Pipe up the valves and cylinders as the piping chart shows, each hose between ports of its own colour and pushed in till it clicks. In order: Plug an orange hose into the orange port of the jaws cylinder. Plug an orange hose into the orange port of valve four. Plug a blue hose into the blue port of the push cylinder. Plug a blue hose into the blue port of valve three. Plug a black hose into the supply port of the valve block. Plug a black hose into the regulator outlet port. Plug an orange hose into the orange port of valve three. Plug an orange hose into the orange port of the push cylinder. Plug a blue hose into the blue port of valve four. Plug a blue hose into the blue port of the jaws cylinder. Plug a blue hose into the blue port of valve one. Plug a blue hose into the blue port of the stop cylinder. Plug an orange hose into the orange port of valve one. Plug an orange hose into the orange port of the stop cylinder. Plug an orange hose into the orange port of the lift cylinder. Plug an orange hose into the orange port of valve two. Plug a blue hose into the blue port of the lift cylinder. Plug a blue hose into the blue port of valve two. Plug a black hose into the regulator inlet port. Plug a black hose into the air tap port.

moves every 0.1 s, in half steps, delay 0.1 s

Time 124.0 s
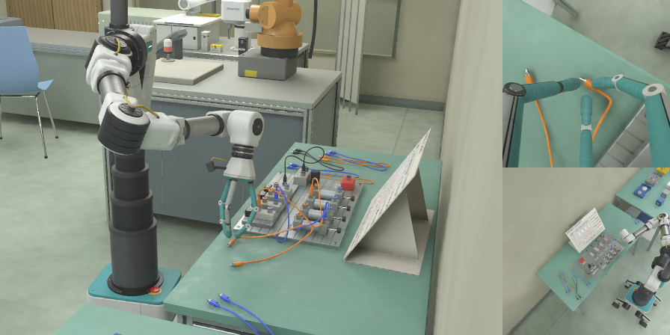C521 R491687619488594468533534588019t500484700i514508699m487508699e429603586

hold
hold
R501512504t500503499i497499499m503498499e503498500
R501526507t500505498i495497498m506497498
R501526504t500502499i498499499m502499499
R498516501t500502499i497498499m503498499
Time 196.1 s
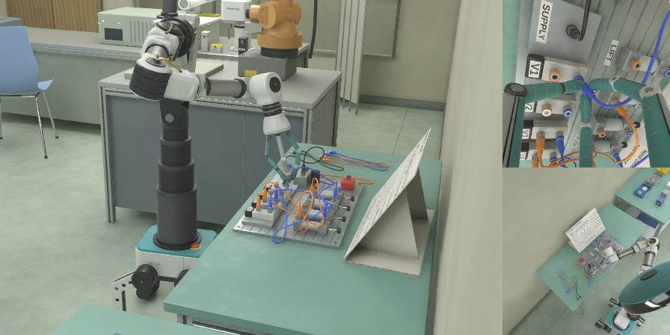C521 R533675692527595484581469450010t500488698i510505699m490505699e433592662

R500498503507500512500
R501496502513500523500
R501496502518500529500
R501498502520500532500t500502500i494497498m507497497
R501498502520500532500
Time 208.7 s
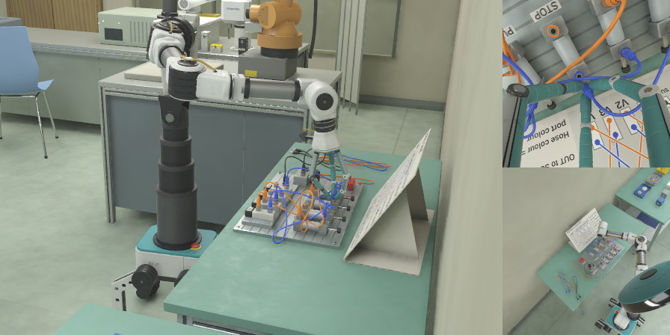C521 R562672653519598503595481527009t500489699i510505699m490505699e457593666

R495516504
R494518502
R497514502
R497508502
hold
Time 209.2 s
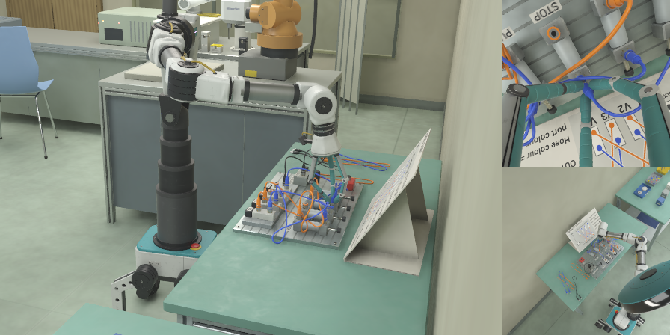C521 R562675653518598503595481527009t500490699i510505699m490505699e457594666

hold
hold
R498498501500500503500
R498498501499500508500
R500498503498500514500
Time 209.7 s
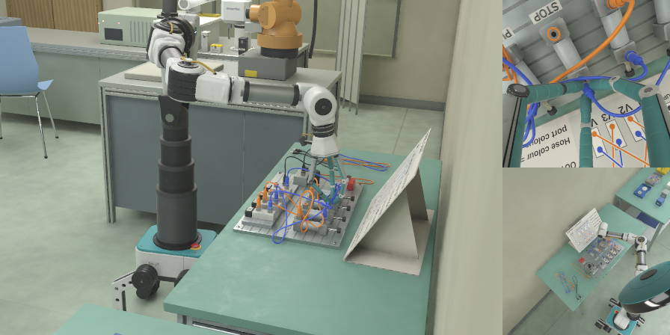C521 R561675653518598503595482527009t500490699i510505699m490505699e458594666

R498498504496500521500
R497498502496500524500
R498498504496500524500
R497500502i492496497m507496498
R497500502
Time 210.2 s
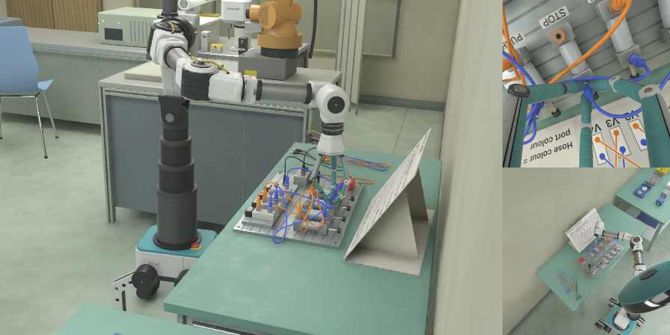C521 R561675653503600501596497527008t500491699i510505699m490505699e468594670

R496500501498500504500t500503499
hold
R497500502
hold
R494500502502500496500t500505498i490495496m510495496
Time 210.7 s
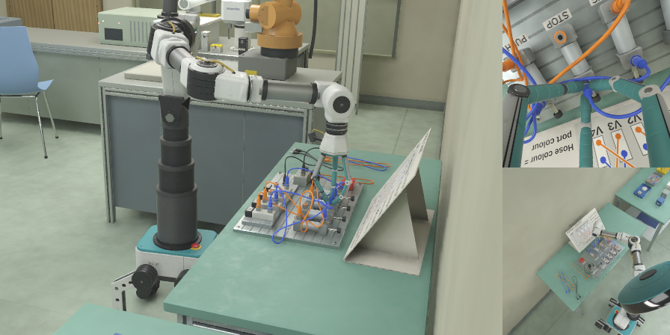C521 R561675653500600500596500527008t500491699i509505699m490505699e469594670

R489500499506500482500t500510496i485491494m516491494
R485502497509500473500t500511496i483490493m518490493
R483504495508502478500i482490493
R490508500506500488500
R497514502502500496500
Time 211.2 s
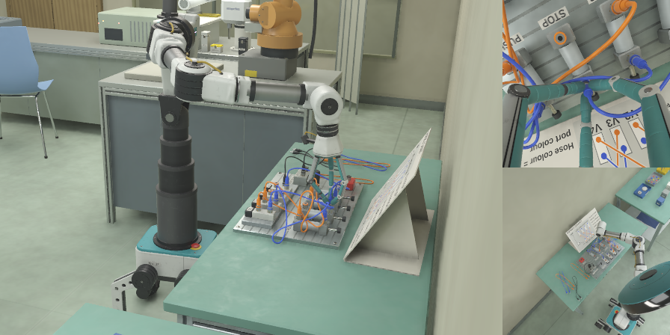C521 R560676652513599505595486526007t500492698i509505699m491505699e460594667

R497514502
hold
R496512501
hold
hold
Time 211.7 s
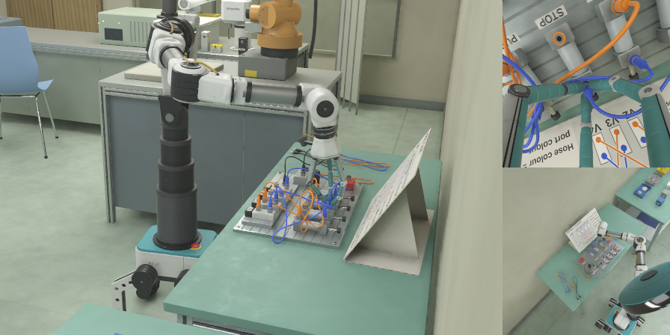C521 R560676653514599505595485526006t500492698i509505699m491505699e459595667

R496510501501500502500
R497510500504500502500t500515494i476487489m523487489
R499510498508500504500t500516493i475486488m525486488
R497514500i474486488
R497518500504500502500t500516494m525485488
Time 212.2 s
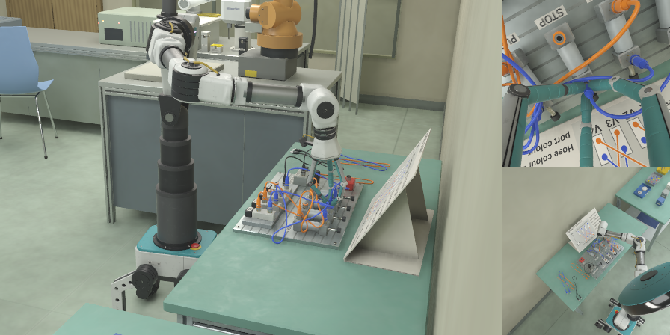C521 R560677652514599508595485526006t500493697i509505699m492505698e461595667

R497522502
R495524504
R495524504
hold
hold
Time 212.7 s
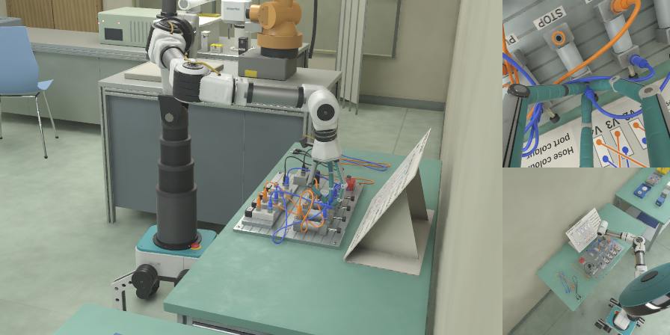C521 R560678652514599509595484526006t500493697i509505699m492505698e461596667

R497516502
hold
R497514502t500515494
R497506502t500510497i481490492m517489493
R497498502500500500500t500499500i494497497m504497498
R497496502t500492502i504503500m495502501
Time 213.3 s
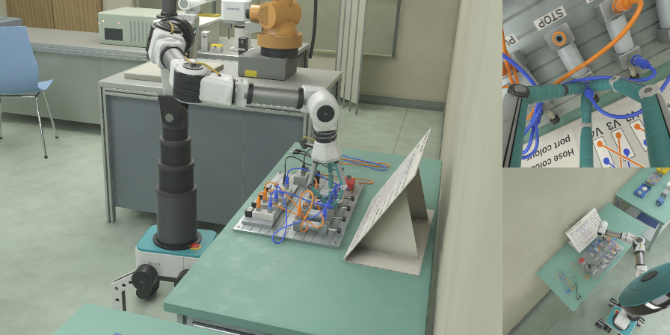C521 R560678652514599509595484526006t500492697i509505699m491505698e461595667

R497494502t500491502i505503501m494503501
R498492504t500491502i505504501m494503501
R498486504i504503501m497502500
R498474504t500496501m500501500
R498458504m501500500
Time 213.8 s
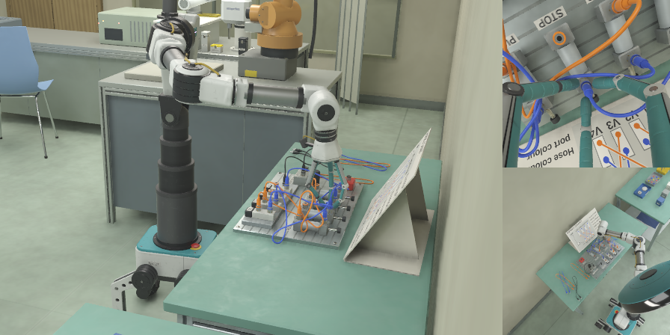C521 R560677652514599509595484526022t500482700i515509699m485509699e460595667

R498440504t500503499i496498499m504498499e499478498
R497424502t500509497i490494497m509495497
R497404502t500513496i485491495m513492495
R499386506t500498501i503502501m496502501
R498374517500502500500
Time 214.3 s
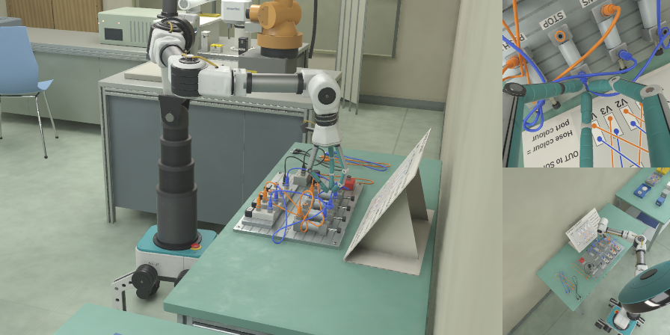C521 R560661652514599509595484526001t500492697i505503696m495503696e459589666

R499376534501504502500m492505503
R497396564502506506500
R497422594501510512500e521474507
R496454615501512514500
R495476626502514516500
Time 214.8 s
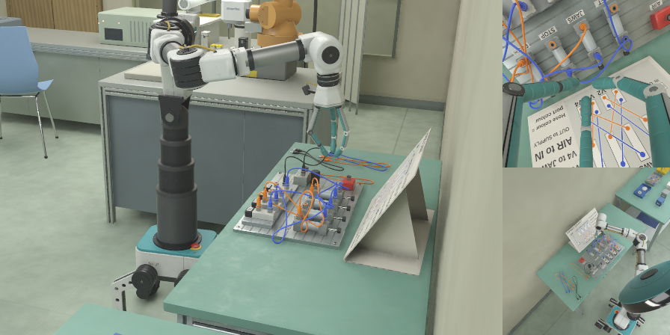C521 R560639664511599509597487521020t500484699i514508699m486508699e461583667

R496492631502516516500
R494498632501516514500
R494498632501514514500
R494498632501514514500e542496518
R496496631501514514500e551494523
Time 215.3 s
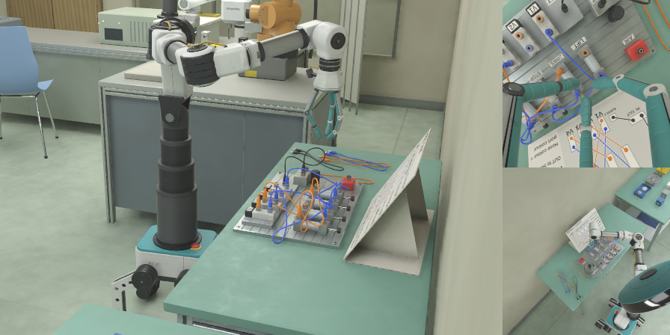C521 R558637693501600509600498509020t500484699i514508699m486508699e470583670

R496498631501516514500e550494524
R496496633501516514500
R496498633501514514500
R494498632501514514500
R496498631501514514500
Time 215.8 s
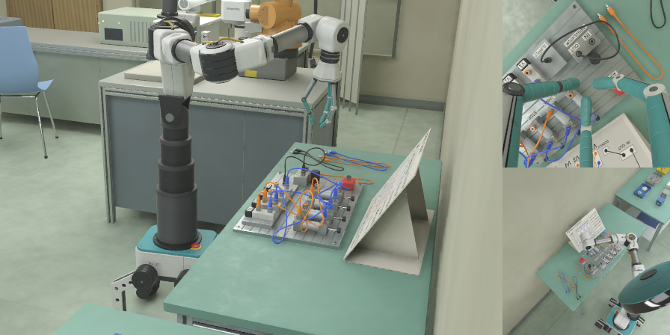C521 R557637722491599510600510498020t500484699i514508699m486508699e483582677

R494500632500516513500e564494546
R496504631498516514500
R495522626498514514500
R495544613498514514500
R497576586498514514500
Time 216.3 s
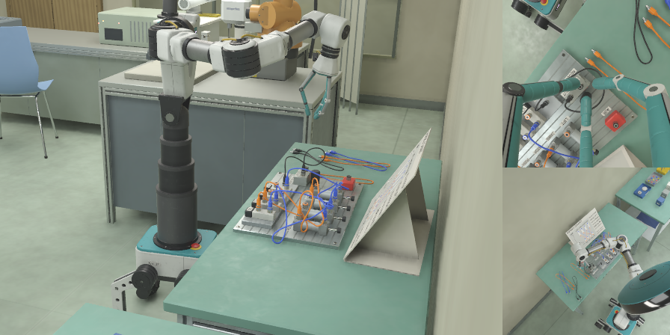C521 R555640751481598510597520486020t500484699i514508699m486508699e498582689

R497600558498514514500
R499618531498514514500
R500626513497514512500e513554520
R498628501496514511500
R497626492496512511500
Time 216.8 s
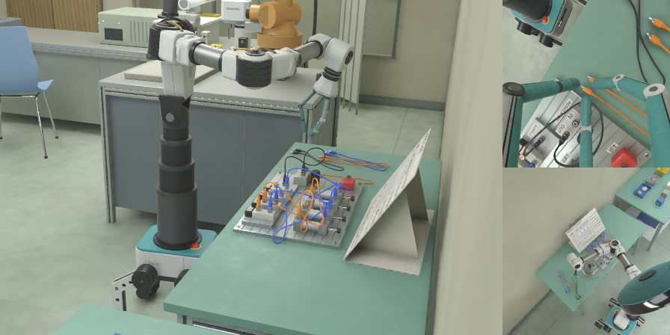C521 R554664761471595510592531475020t500484699i514508699m486508699e504594696

R490616475498508507500
R485600456
R480564445
R481530446
R486508466
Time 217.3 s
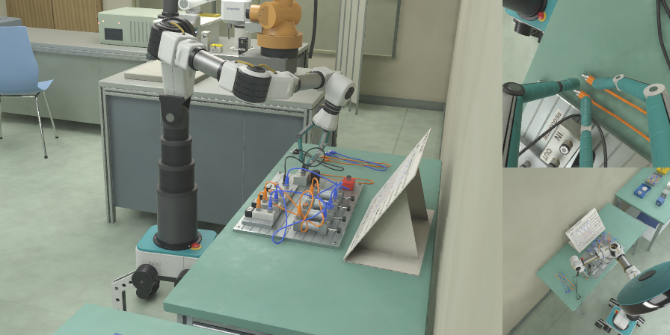C521 R552686753467594511589535470020t500484699i514508699m486508699e499603693

hold
hold
hold
R501512502500496500500t500502500i499499500m502499500
R503526500500492500500t500503499i496497499m504498499
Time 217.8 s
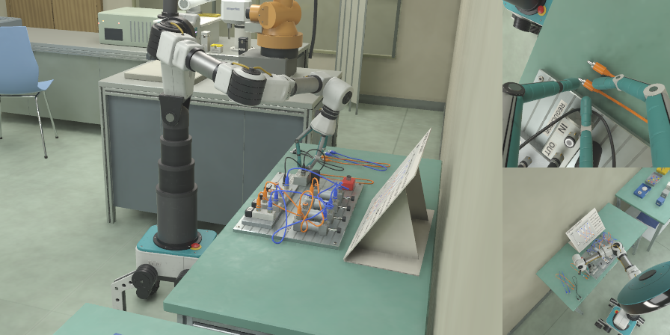C521 R551687749468594511589534471019t500484699i514508699m486508699e498603692

R500528503500492500500t500501500i499499500m501499500
R495518504t500503499i497498499m503498499
R492510503t500503499i497498499m504498499
R492506503t500499501i501501501m499501501
R492504503
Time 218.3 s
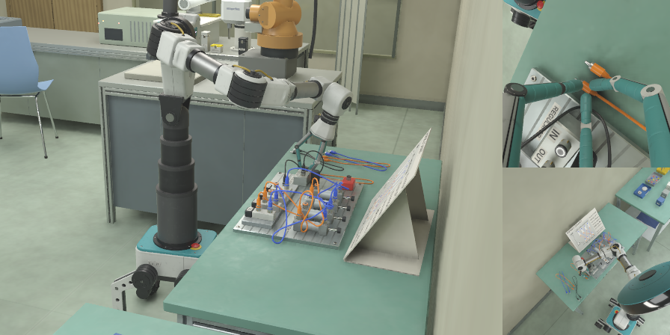C521 R551692749467594510590534474011t500488698i510506698m490505698e499605693

R492504503m497502501
R490504503m497502501
R490504503t500501501i498499500m498501501
R490504503t500503501i495497500
R488504501t500499500m499500500
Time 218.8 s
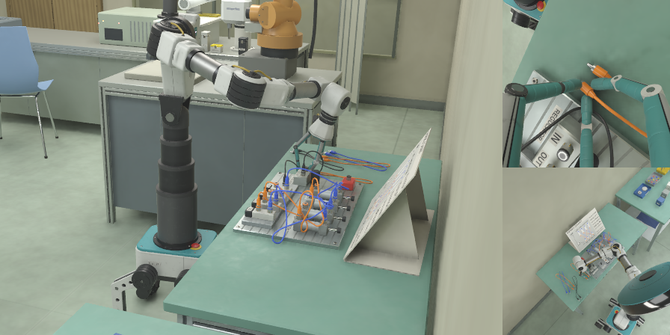C521 R549692750467594510590534474013t500488700i511506700m488508700e498605693

Rt500502499i498498499m501498499
R493504501t500505498i494496497m506495498
R494496502t500505499
R496486501e500488497
R496468501
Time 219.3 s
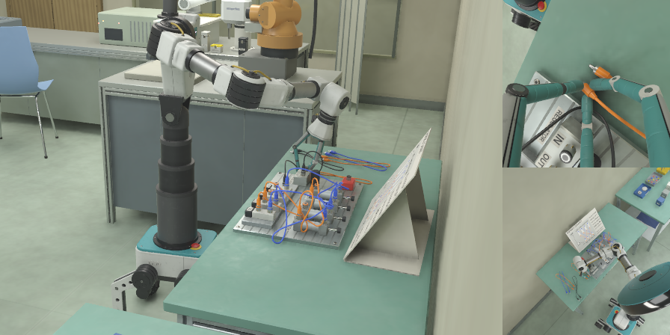C521 R549691750467594510590534474011t500489699i510506700m490507699e498605692

R497454500
R497460502
hold
R500492503
hold
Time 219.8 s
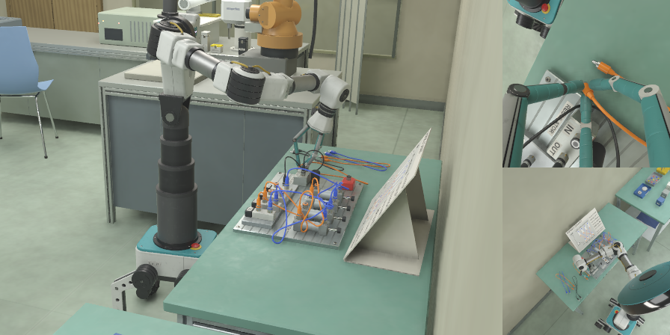C521 R548685750467594510590534474009t500490699i510505699m490505699e497602691

hold
hold
hold
hold
hold
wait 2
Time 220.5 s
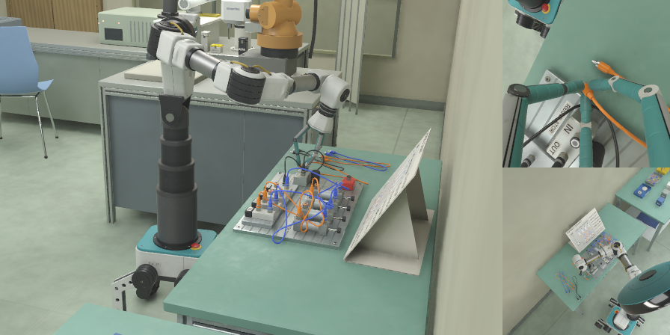C521 R549685750467594510590534474008t500491699i509505699m490505699e498602691

hold
hold
hold
hold
hold
hold
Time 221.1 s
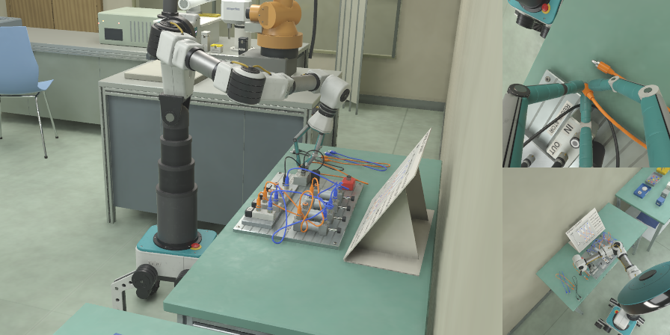C521 R548685750467594510590534474007t500491699i509505699m491505699e498602691

hold
hold
hold
hold
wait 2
R498472504
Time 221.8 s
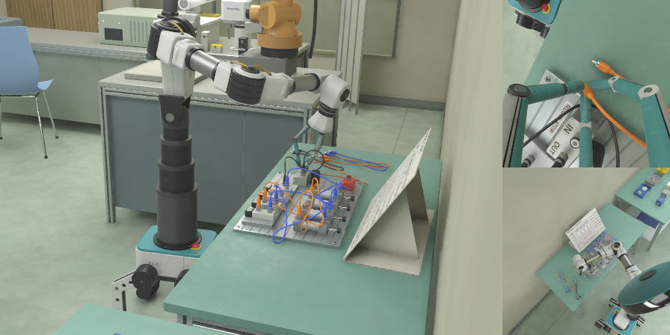C521 R548685750467594510590534474008t500491699i509505699m490505699e498602691

R498442504499500498500
R498408507497500492500
R495390507496500488500
R489382493494500482500e478440469
R483386478492500481500
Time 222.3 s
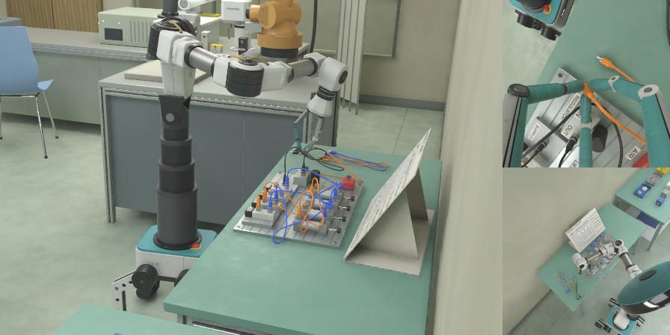C521 R548667750474596507593527474009t500491699i510505699m489505699e496593687

R468408449493500478500t500503499i494497498
R457434422493500478500
R449464403491500476500m506497498
R446484395491500476500
R444494394491500476500
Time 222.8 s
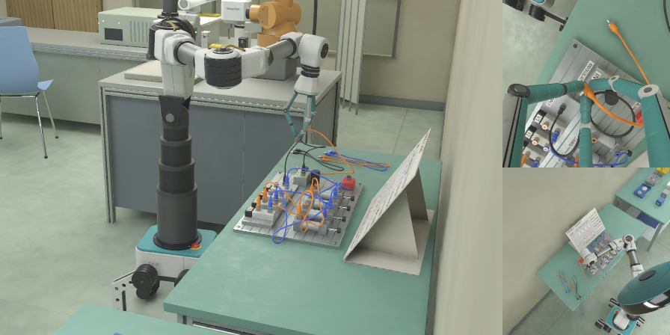C521 R541654732492600501596508472009t500491699i510504699m489505699e476586673

R443498392493500478500i493497498m507497498
R444498394490500477500t500504499
R444500394490500477500
R446506395491500476500
R448520398493500478500
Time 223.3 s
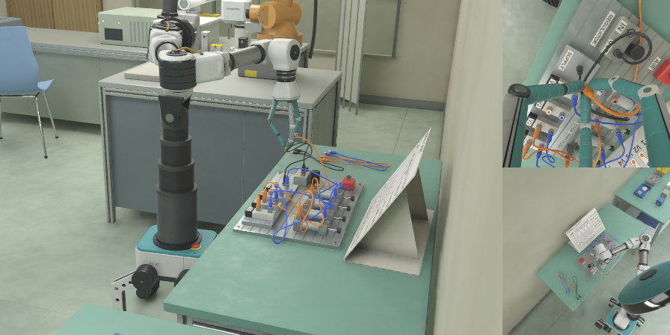C521 R530654707510599495595489472009t500491699i510504700m489505699e444586663

R460548420495500484500
R472576445495500491500
R487580474
R494566492
R496538501
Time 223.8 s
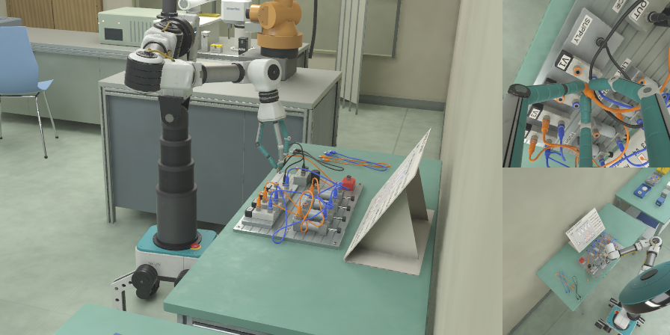C521 R525668695518598493594481473008t500491699i510504700m489506699e430588662

hold
hold
hold
hold
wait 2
R502508503
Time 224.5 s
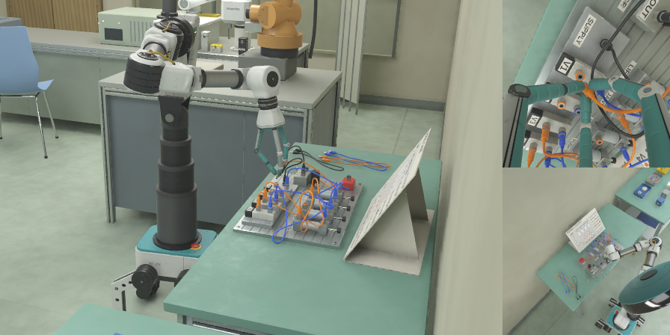C521 R525671695518598493594481473008t500491699i510504700m489506699e429588662

R502518503
R502522503
R500516503
R500508503
hold
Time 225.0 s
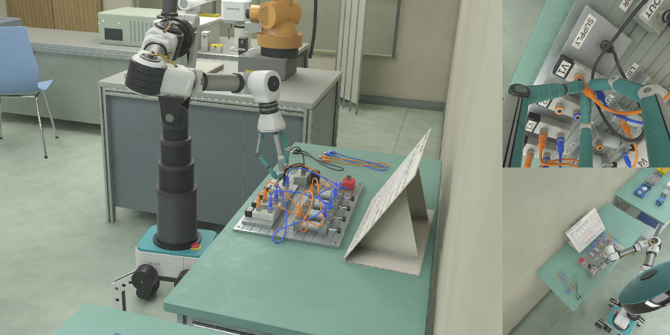C521 R525674695518598493594481473008t500492698i510505700m489506699e431589662

hold
R497502502502500503500
R494500502503500508500
R494500502507500515500e517494499
R496500501508500519500
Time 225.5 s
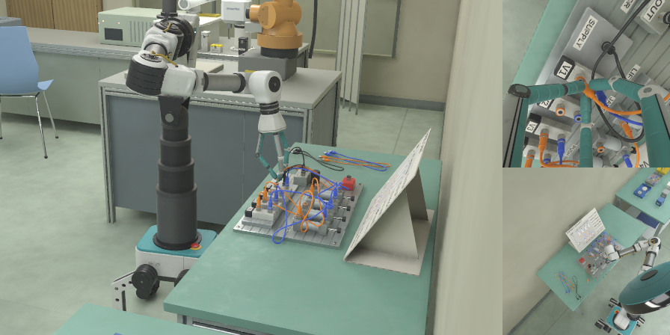C521 R525675695514599495595485473008t500492698i510505700m489506700e432589662

R497500502510500523500
R495502504510500523500i492496497m507496497
R497500502505500516500m508496497
hold
hold
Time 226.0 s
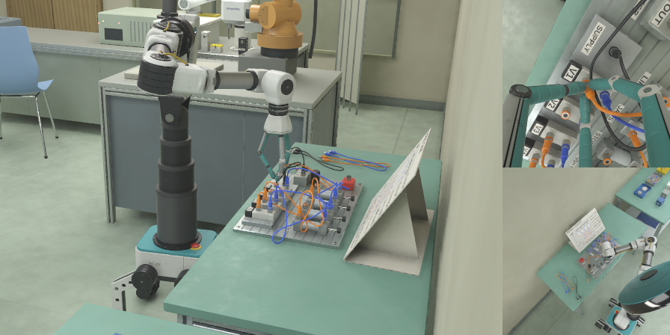C521 R524675695501600500596499472007t500493698i510504699m489505699e439589662

hold
hold
R494500502500500490500t500504499i490495496m510496497
R490500503497500480500t500508497i484492494m515493494
R485500504496500472500t500510496i482491492m518491493
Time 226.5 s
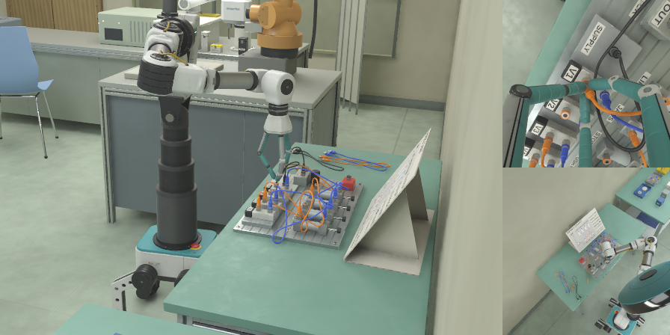C521 R524675695505600499596495472006t500494698i510504699m490505699e435588662

R485500504496500472500
R491504505497500480500
R494508505
R497512502
R500514503
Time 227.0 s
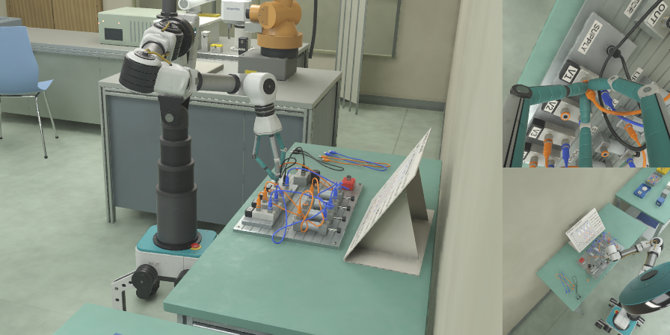C521 R522676696518598497594482472000t500498696i506500697m494503698e427588662

R501508502t500504499i487496496m511494495
Rt500506498i485494494m513493494
R497498502t500494503i500503501m499501501
Rt500497503i497501501m501500501
Rt500499503m502499501
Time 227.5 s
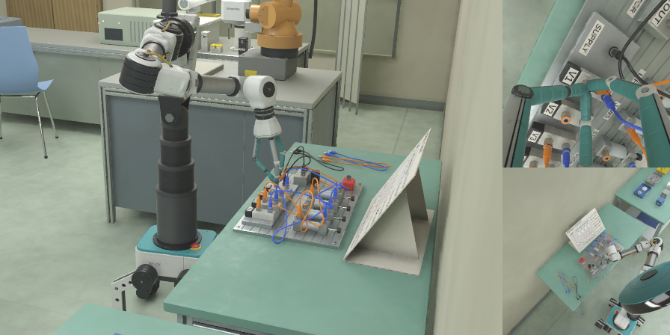C521 R523678696519598497594481472002t500494699i507503699m493504699e427588662

Rt500503501i496499500m503499501
Ri496498500m504498500
Rt500504498i495497498m505497498
Rt500510496i487493495m512493495
Rt500515494i481489491m518490492
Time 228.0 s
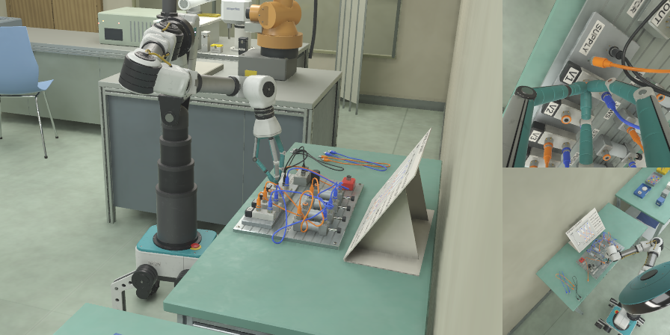C521 R523678696519598497594481472000t500496699i505503700m494503700e427588662

Rt500515494i481489491m518489491
Rt500512496i485491493m514491494
Rt500507497i490494495m509494496
hold
Rt500507498i491494496m508495497
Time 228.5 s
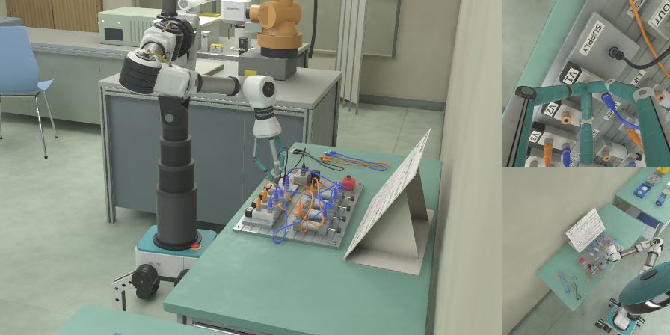C521 R522678696519598497594481472000t500496699i505503700m495503699e427588662

Ri490494496m509494496
R500498503t500509497i489493495m510494496
R500480503t500506497i492495496m507495496
R500454503t500497499i500499498m499500498
R490422510t500489500i507504500m493504500
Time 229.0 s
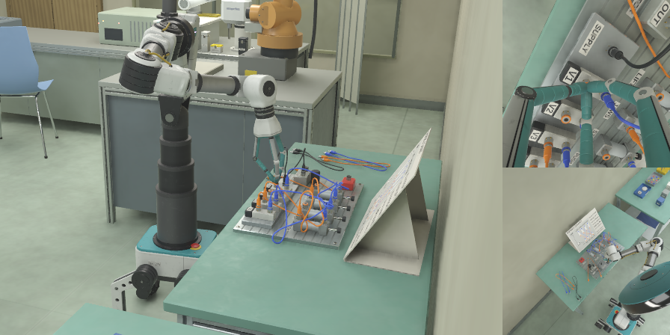C521 R523675696519598497594481472000t500495699i505503699m494503699e426587662

R478402520t500489500i509505500m491505500
R468396538505508506500t500492501m493504501
R465402556510520513500
R478426579515530519500
R495452601515534522500
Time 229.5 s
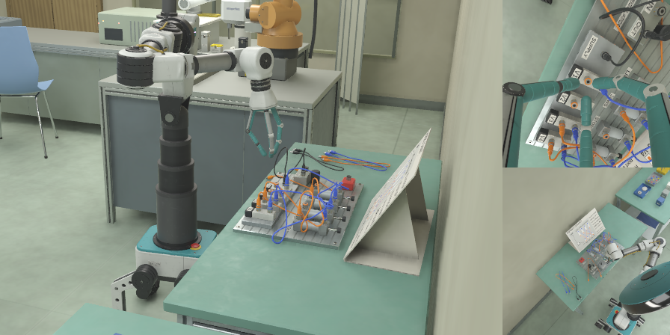C521 R517654705513599500592488462020t500483700i514508699m486508699e426584662

R511476614514534524500e608502501
R522490618514534524500e623500510
R525508615511534524500
R523528610511536524500
R517558583510534523500
